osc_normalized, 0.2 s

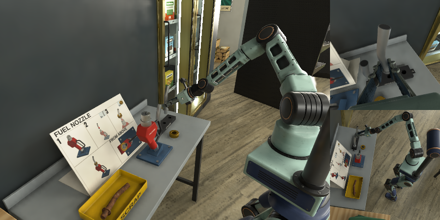R 713 -3 154, 76 29 -58, 36 -93 0, 19. Camera -152 719 720, 68 -56 -47, -64 -77 0

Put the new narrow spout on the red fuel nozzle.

[-0.061, -0.021, 0.345, 0.000, -0.002, -0.064, 0.91]
